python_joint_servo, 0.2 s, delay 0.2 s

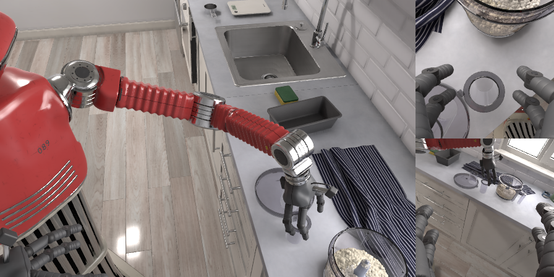R joints 42 25 -5 138 77 -91 76, 419 -81 326, 41 83 -39, 91 -31 29, 126, tips 18 -74 147, 18 74 147, -18 74 147, -18 -74 147. L joints 65 41 -44 74 -126 91 -69, 675 375 108, 34 1 -94, 3 -100 0, 80, tips 18 48 147, 18 -48 147, -18 -48 147, -18 48 147. Torso joints 486. Camera 762 -193 922, -41 57 -71, 81 58 0
right.servo_j([0.727, 0.433, -0.086, 2.404, 1.348, -1.586, 1.324])
right.gripper.move(0.126)
right.move_thumb(0.018, -0.074, 0.147)
right.move_index(0.018, 0.074, 0.147)
right.move_middle(-0.018, 0.074, 0.147)
right.move_ring(-0.018, -0.074, 0.147)
left.servo_j([1.139, 0.708, -0.766, 1.295, -2.198, 1.587, -1.210])
left.gripper.move(0.080)
left.move_thumb(0.018, 0.048, 0.147)
left.move_index(0.018, -0.048, 0.147)
left.move_middle(-0.018, -0.048, 0.147)
left.move_ring(-0.018, 0.048, 0.147)
torso.move(0.486)

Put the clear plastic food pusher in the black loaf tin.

left.servo_j([1.123, 0.706, -0.771, 1.292, -2.202, 1.566, -1.209])
